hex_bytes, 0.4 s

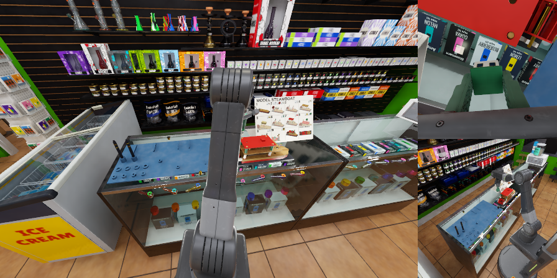R 183 434 695, 0 100 0, -82 0 -58, 39. Head 4 36. Camera 579, 0 59 81, 100 0 0

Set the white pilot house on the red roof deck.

A5F7305FE8057FDA83BCB800800
